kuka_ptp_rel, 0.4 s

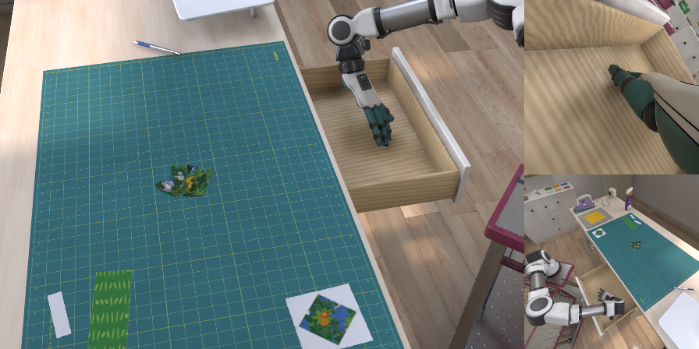R joints -41 -76 -116 80 -39 88 -148, 155 -650 786, 20 -10 -97, 33 94 -4, 17, tips 56 104 74, 34 130 109, 14 142 112, -18 145 98. Camera 1280 -159 1832, -58 -40 -71, -56 83 -2

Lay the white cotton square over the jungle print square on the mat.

PTP_REL {A1 -1.73, A2 -0.72, A3 0.89, A4 -7.03, A5 2.04, A6 8.76, A7 -2.75}
GRIP(25.7)
SET_index({index_x -1.9, index_y 5.2, index_z -5.0})
SET_middle({middle_x -3.9, middle_y 9.6, middle_z -7.3})
